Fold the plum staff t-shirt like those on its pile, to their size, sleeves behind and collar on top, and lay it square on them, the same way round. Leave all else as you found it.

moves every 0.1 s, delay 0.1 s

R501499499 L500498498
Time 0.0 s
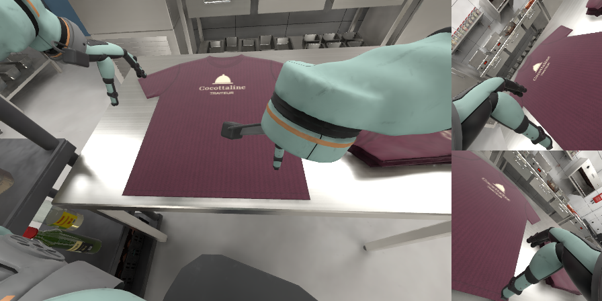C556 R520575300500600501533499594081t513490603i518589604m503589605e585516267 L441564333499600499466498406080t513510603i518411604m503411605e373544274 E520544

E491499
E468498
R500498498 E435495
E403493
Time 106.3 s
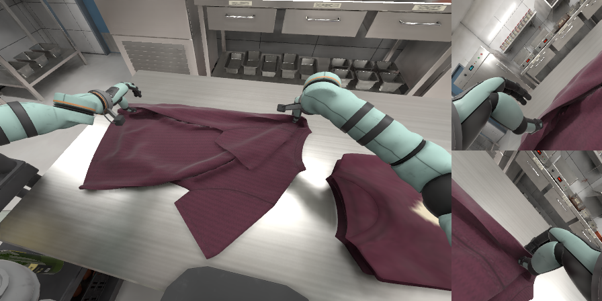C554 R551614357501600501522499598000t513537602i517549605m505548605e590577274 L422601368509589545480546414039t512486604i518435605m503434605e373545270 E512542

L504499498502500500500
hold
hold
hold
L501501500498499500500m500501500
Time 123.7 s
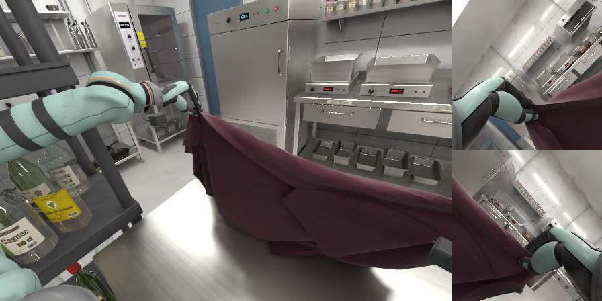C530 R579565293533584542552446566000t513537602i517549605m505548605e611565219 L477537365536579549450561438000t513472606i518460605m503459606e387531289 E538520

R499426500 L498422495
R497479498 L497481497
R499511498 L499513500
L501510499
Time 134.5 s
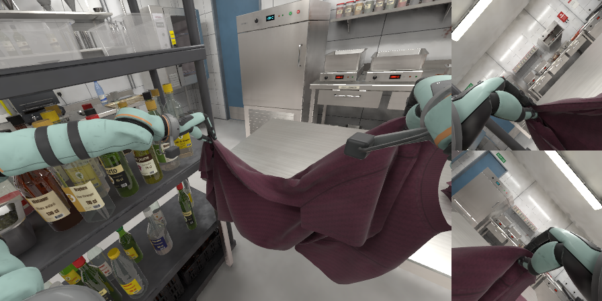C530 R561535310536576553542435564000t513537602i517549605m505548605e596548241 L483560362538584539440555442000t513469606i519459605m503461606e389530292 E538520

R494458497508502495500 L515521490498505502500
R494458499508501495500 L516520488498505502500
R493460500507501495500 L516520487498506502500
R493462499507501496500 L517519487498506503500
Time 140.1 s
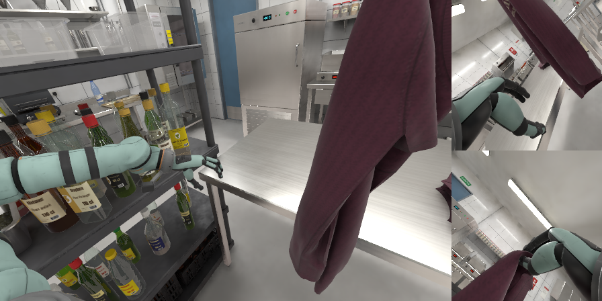C530 R548479315552546572526411537000t513537602i517549605m505548605e577517244 L475586348540591510411541479053t513494605i518428605m504428605e386538292 E536520

E402516
E412515
E440510
hold
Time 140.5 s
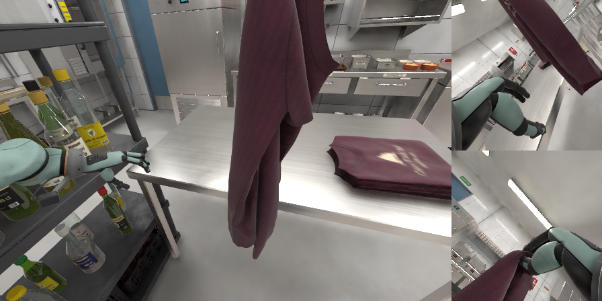C536 R512477327522546586511411544000t513537602i517549605m505548605e564515272 L431584331533591524425541448053t513494605i518428605m504428605e369536246 E514524

hold
hold
hold
hold
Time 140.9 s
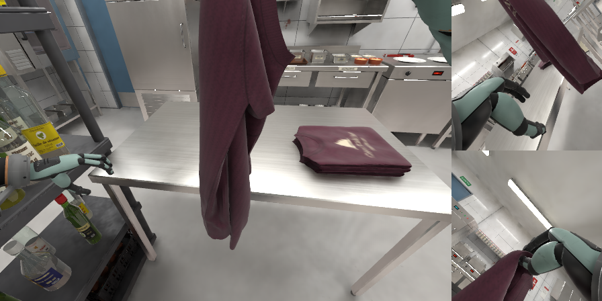C537 R501476328513546588506411545000t513537602i517549605m505548605e559514279 L421583324531591527431541441053t513494605i518428605m504428605e368536232 E508525

hold
hold
hold
hold
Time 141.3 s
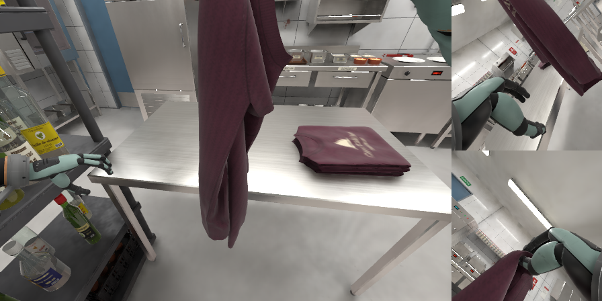C537 R501476328513546588506411545000t513537602i517549605m505548605e559514279 L420583324531591527431541440053t513494605i518428605m504428605e368536232 E508525

hold
hold
hold
hold
hold
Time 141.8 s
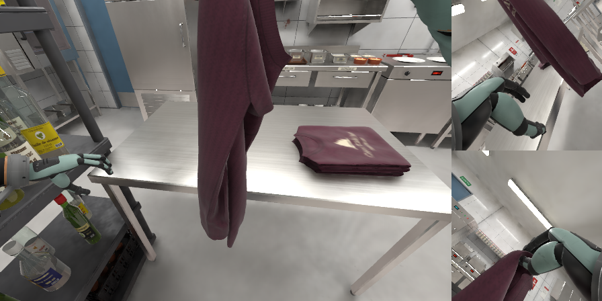C537 R501476328513546588506411545000t513537602i517549605m505548605e559514279 L420583324531591527431541440053t513494605i518428605m504428605e368536232 E508525

hold
hold
hold
hold
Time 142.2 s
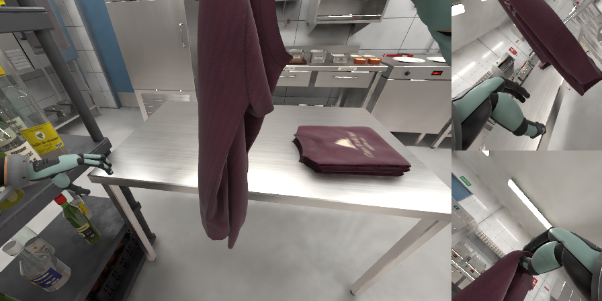C537 R501476328513546588506411545000t513537602i517549605m505548605e559514279 L420583324531591527431541440053t513494605i518428605m504428605e368536232 E508525

hold
hold
hold
hold
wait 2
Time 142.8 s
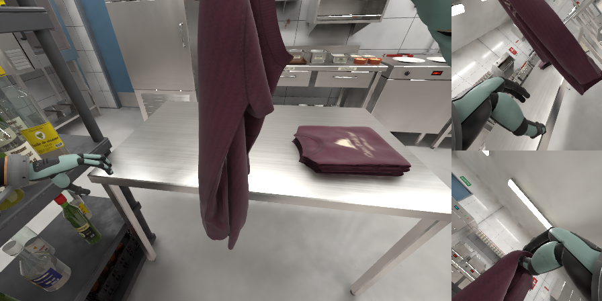C537 R501476328513546588506411545000t513537602i517549605m505548605e559514279 L420583324531591527431541440053t513494605i518428605m504428605e368536232 E508525

hold
hold
hold
hold
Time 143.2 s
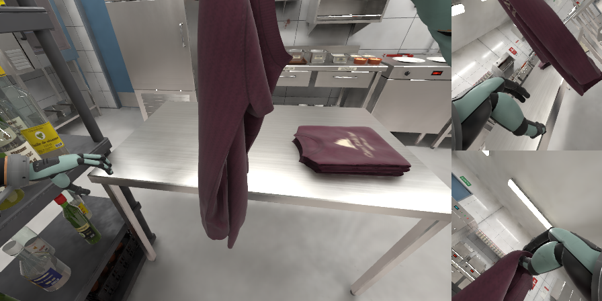C537 R501476328513546588506411545000t513537602i517549605m505548605e559514279 L420583324531591527431541440053t513494605i518428605m504428605e368536232 E508525

hold
hold
hold
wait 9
R502498499 B499500500
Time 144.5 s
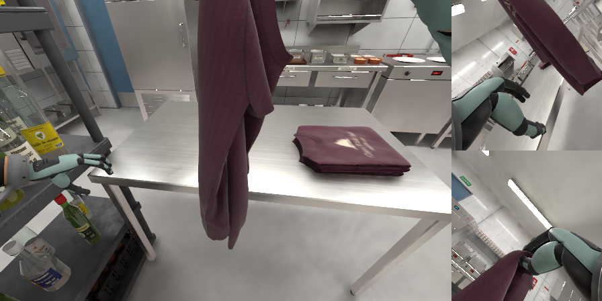C537 R501476328513546588506411545000t513537602i517549605m505548605e559514279 L420583324531591527431541440053t513494605i518428605m504428605e368536232 E508525

R502498502 B497500500
R502498503 B494500500
R502498504 B492500500
R502498505 L501497497 B491500500
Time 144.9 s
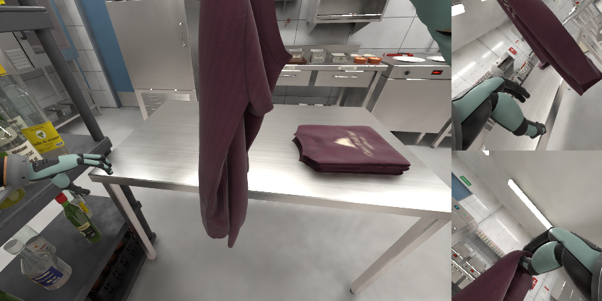C537 R501476330513546588506411545000t513537602i517549605m505548605e559514279 L420583324531591527431541440053t513494605i518428605m504428605e368536232 E508525

R503498508e501498499 B489500500
R503499512 B487500500
R503498511 B486500500
R503498511 B486500500
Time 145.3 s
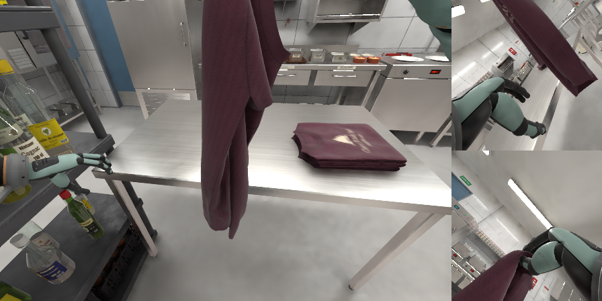C537 R502476335513546588506411545000t513537602i517549605m505548605e560514279 L420583324531591527431541440053t513494605i518428605m504428605e368536232 E508525

R503498512 B485500500
R503498513 B484500500
R503498512 B485500500
R503498512 B486500500
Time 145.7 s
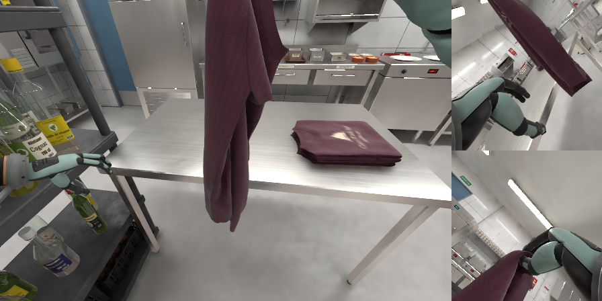C537 R503476342513546588506411545000t513537602i517549605m505548605e559514279 L420583324531591527431541440053t513494605i518428605m504428605e368536233 E508525

R503499512 B486500500
R503499511 B487500500
R503498508 B489500500
R503498507 B491500500
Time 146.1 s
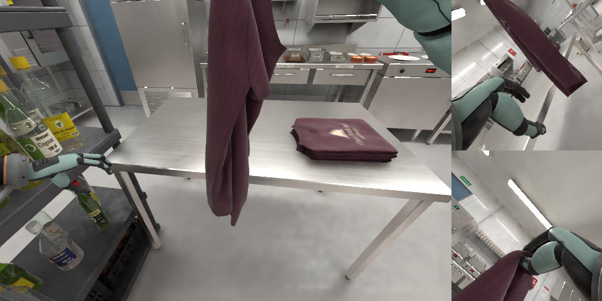C537 R504476347513546588506411545000t513537602i517549605m505548605e559515280 L421583324531591527431541440053t513494605i518428605m504428605e368536233 E508525

R503499506 B493500500
R502499504 B494500500
hold
R501498498
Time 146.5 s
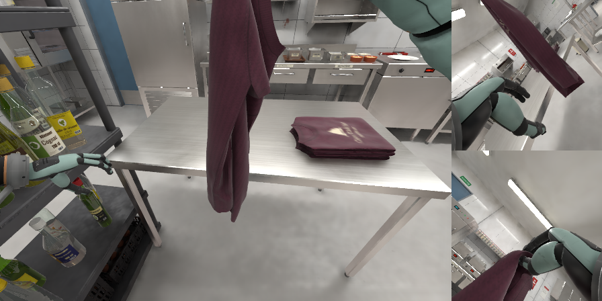C537 R504476350513546588506411545000t513537602i517549605m505548605e558515279 L421583324531591527431541440053t513494605i518428605m504428605e368536232 E508525

hold
R502499500
hold
hold
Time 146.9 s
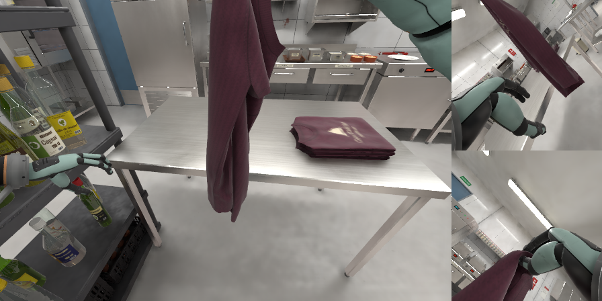C537 R504476350513546588506411545000t513537602i517549605m505548605e558515279 L421583324531591527431541440053t513494605i518428605m504428605e368536232 E508525

R501498497
hold
L502499499
L504502498498501501500
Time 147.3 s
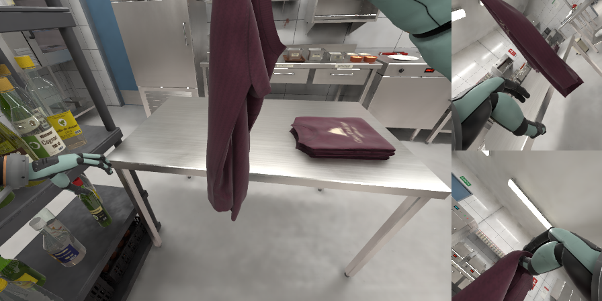C537 R504476350513546588506411545000t513537602i517549605m505548605e558515279 L421583324531591527431541440053t513494605i518428605m504428605e368536232 E508525

L509507496495502503500
L514512494492504505500
L519518492489505506500
L523525490486505508500
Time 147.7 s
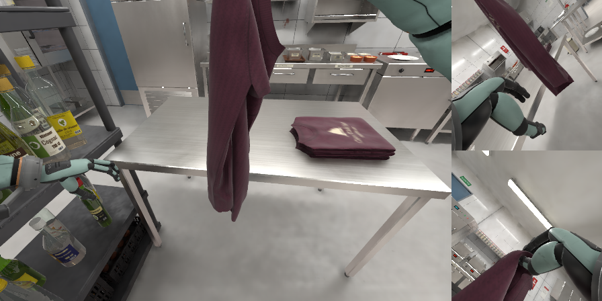C537 R504476350513546588506411545000t513537602i517549605m505548605e558515279 L425588322527595517426531440053t513494605i518428605m504428605e368535235 E508525

L525530488485505509500
L527534486484504510500
L530538484483503511500e507512540
L532540483485501511500e508519540
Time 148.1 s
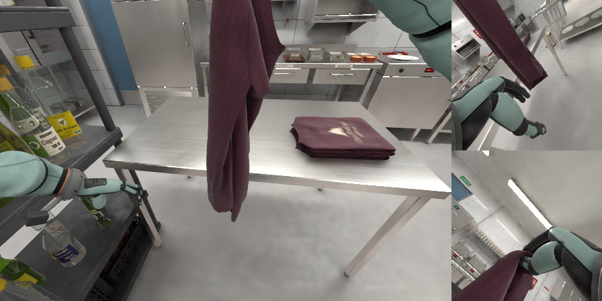C537 R504476350513546588506411545000t513537602i517549605m505548605e558515279 L435603315513599492419506441053t513494605i518428605m504428605e370535248 E508525

L534541481487499510500e509528539
Re500501500 L537540482490496508500e510535537
L541537483493492504500e511543532
L544532485496488499500e511551524
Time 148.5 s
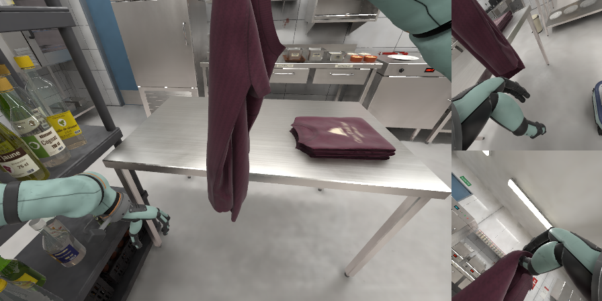C537 R504476350513546588506411545000t513537602i517549605m505548605e558515279 L450622307501596473422484439053t513494605i518428605m504428605e374546265 E508525

L546526488499483495500e511558516
L546519492501478491500e512563507
L544511498502473486500e513566497
L538503505503468482500e514566486
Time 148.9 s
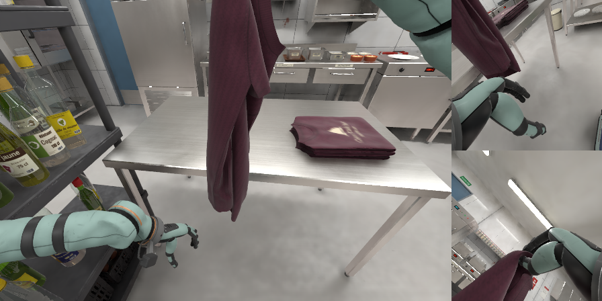C537 R504476350513546588506411545000t513537602i517549605m505548605e558515279 L471632303518595473441489420053t513494605i518428605m504428605e379571272 E508525

L527497512505464480500e515565476
L514491518506460479500e516561469
L500486521505457477500
L487484522506457477500e518549460
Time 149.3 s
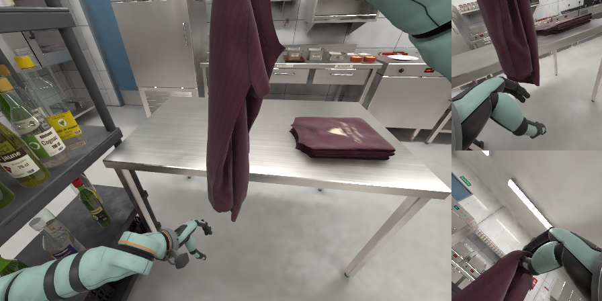C537 R504476350513546588506411545000t513537602i517549605m505548605e558515279 L483630312554584500493504400053t513494605i518428605m504428605e385599264 E508525

L476484520506459478500e519540461
L469486516506461480500e518533462
L466488511506466483500e517526466
L468491506506472487500e515519472
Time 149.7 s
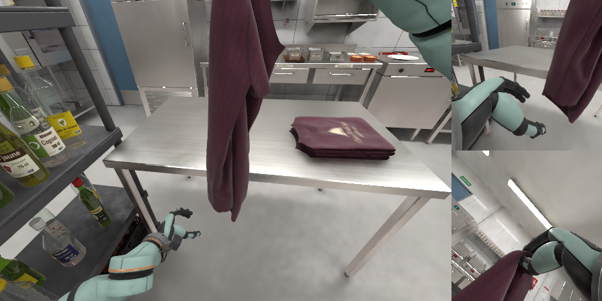C537 R504476350513546588506411545000t513537602i517549605m505548605e558515279 L471622323566562543552504415053t513494605i518428605m504428605e392616246 E508525

L474494503505478491500e512513480
L483495501503485494500e509508488
L492497500502493498500e505504495
L499498499501498500500
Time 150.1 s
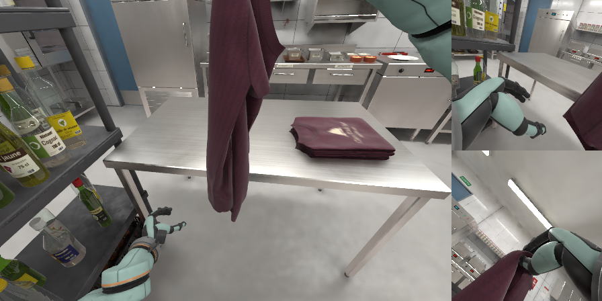C537 R504476350513546588506411545000t513537602i517549605m505548605e558515279 L460620325558551564575499433053t513494605i518428605m504428605e397622236 E508525

hold
hold
hold
hold
L501498502500503500500t500501500i500499500
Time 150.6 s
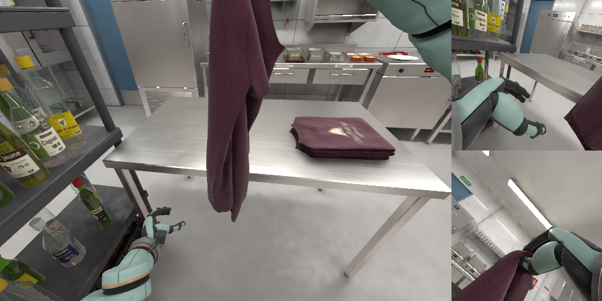C537 R504476350513546588506411545000t513537602i517549605m505548605e558515279 L460620325557550565575500434053t513494605i518428605m504428605e398623236 E508525

L502498506500506500500t500502500i500498500m500498500
L502497508501507500500
L502496508501508500500t500502500i500497500m500497500
L502496509500509500500t500502500
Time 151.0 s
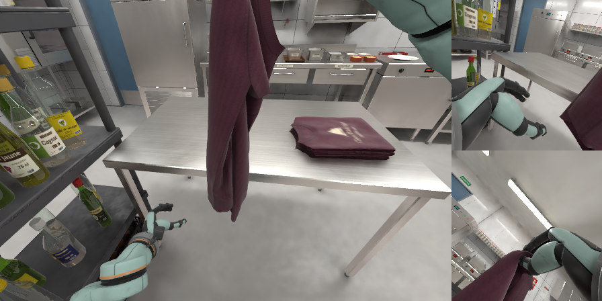C537 R504476350513546588506411545000t513537602i517549605m505548605e558515279 L461619328563550560569500428056t513495605i518427605m504426605e394620238 E508525

L502497510500510500500t500503500i500497500m500498500
L504497511500511500500m500498500e483480517
L505497511500511500500t500503500i500497500m500497500e484479518
L505497512501512500500t500503500
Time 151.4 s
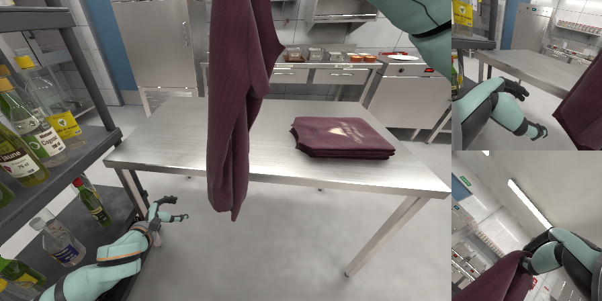C537 R504476350513546588506411545000t513537602i517549605m505548605e558515279 L462619333571550549557500418061t513498605i518424605m504424605e387613244 E508525

L505496513501512500500i500497500m500497500
L505496513500512500500t500503500m500497500
L505497512500513499500t500503500i500497500
L506497512500513499500m500497500
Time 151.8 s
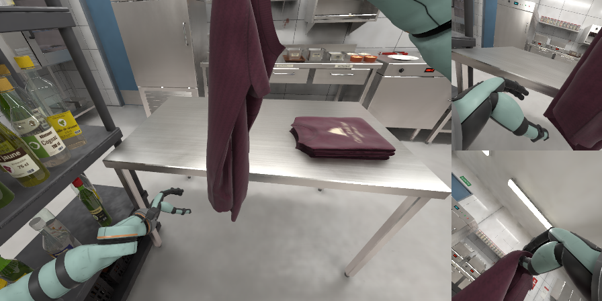C537 R504476350513546588506411545000t513537602i517549605m505548605e558515279 L465618338579549536541500409068t513501605i518420605m503420605e382604252 E508525

L508497512500512500500t500502500i500497500
L510498510500512500500t500502500m500498500
L512498508500512500500t500503500i500498500m500497500
L514498507500511499500i500498500
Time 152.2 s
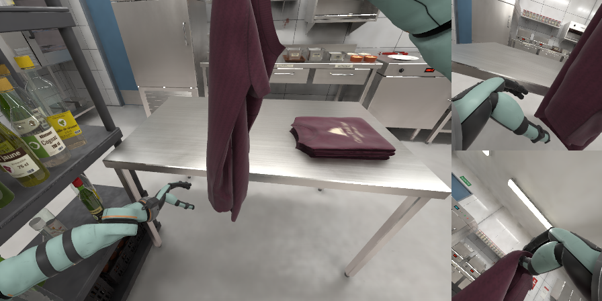C537 R504476350513546588506411545000t513537602i517549605m505548605e558515279 L469618343585548520523500403074t513504605i518417605m503418605e381595260 E508525

L515499507500510499500t500502500i500498500m500497500
L514498506500509500500
L513498504500508500500t500501500i500499500
L512498503500507500500
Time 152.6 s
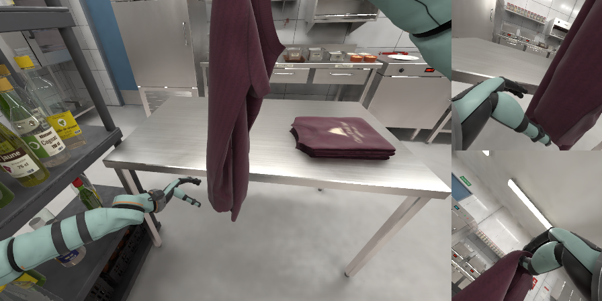C537 R504476350513546588506411545000t513537602i517549605m505548605e558515279 L475618345588547507508500400079t512507604i518415605m503415605e382587269 E508525

L510498503500506500500
L506498501500504500500
hold
L501497499
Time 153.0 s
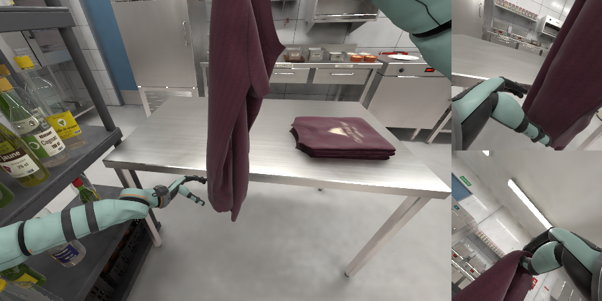C537 R504476350513546588506411545000t513537602i517549605m505548605e558515279 L478618346588547500500500400080t512507604i518414605m503414605e384582275 E508525

hold
L502499498
L505501498
L508502498t500501500i500499500m500499500
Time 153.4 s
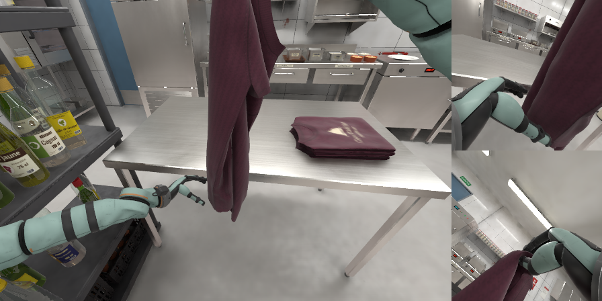C537 R504476350513546588506411545000t513537602i517549605m505548605e558515279 L479618346588547500500500400080t512507604i518414605m503414605e385582275 E508525

L509503499
L511503499501499501500
L512503499
L512503499
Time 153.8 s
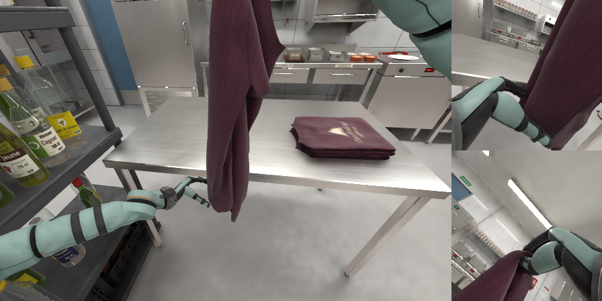C537 R504476350513546588506411545000t513537602i517549605m505548605e558515279 L483620346588548501501500400080t512508604i518413605m503414605e387586276 E508525

L510503499
L508502498
L505501498
hold
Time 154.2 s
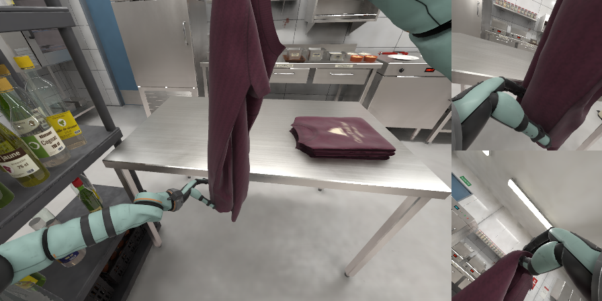C537 R504476350513546588506411545000t513537602i517549605m505548605e558515279 L487622346588548501501501400080t512508604i518413605m503414605e390590276 E508525

hold
Lt500498500i500502500m500503500
Li500501500m500502500
Lt500493502i500504501m500503501
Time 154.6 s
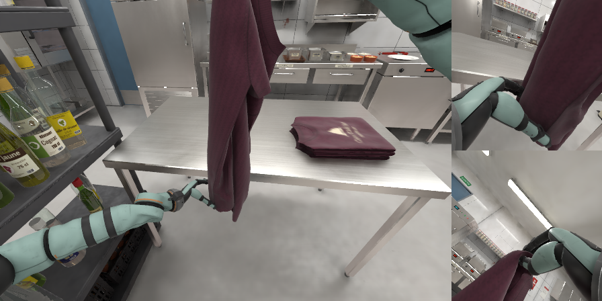C537 R504476350513546588506411545000t513537602i517549605m505548605e558515279 L487622346588548501501501400080t512508604i518415605m503415605e390591276 E508525

Lt500497500i500502500m500502500
Lt500497501i500504501m500503500
Lt500494501i500507501m500505500
Lt500488502i500510501m500506500
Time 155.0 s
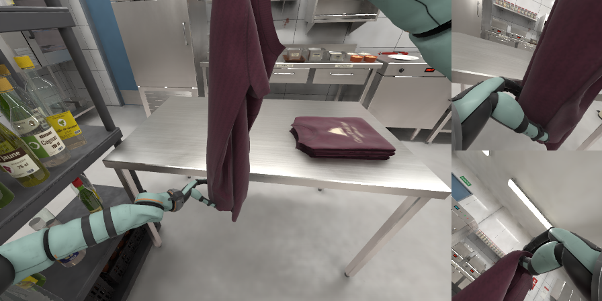C537 R504476350513546588506411545000t513537602i517549605m505548605e558515279 L487622346588548501501501400072t513503605i518418606m503418605e390591276 E508525

Lm500505500
Lt500492501i500505500m500504500
Lt500495500i500503500m500503500
hold
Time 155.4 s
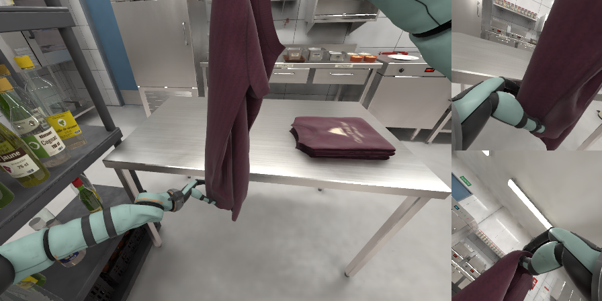C537 R504476350513546588506411545000t513537602i517549605m505548605e558515279 L487622346588548501501501400052t513491607i518428607m504424605e390591276 E508525

Lt500498499i500502500m500502500
Lt500498499i500502499
Li500502499m500502500
Lt501497499i500503499m500503500
Lt501496498i500504499m500505499
Lt500494498i500506499m500506499
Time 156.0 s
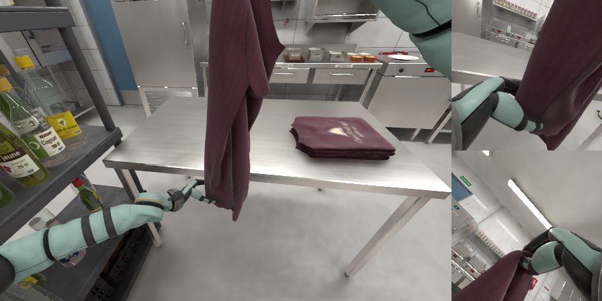C537 R504476350513546588506411545000t513537602i517549605m505548605e558515279 L487622346588548501501501400045t513487606i518431606m504427605e390591276 E508525

Lt500489497i500512498m500512499
Lt500493498i500509499
Lt500497499i500505500m500507500
Lt500501501m500504501
